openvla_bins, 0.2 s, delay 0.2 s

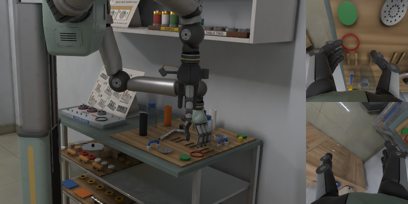R 109 24 1164, -3 97 23, 5 -23 97, 126, tips 0 -75 145, 23 74 147, 0 74 147, -23 74 147. L 184 170 1639, -4 97 24, -62 -21 76, 69, tips 0 44 145, 23 -43 146, 0 -43 147, -23 -43 147. Base. Camera 614, 2 -97 -23

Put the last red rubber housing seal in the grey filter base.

128 128 128 128 128 128 255 128 128 128 128 128 128 128 128 128 128 128 128 128 130 127 128 129 129 140 128 128 128 128 128 128 128 128 128 128 128 128 128 128 128
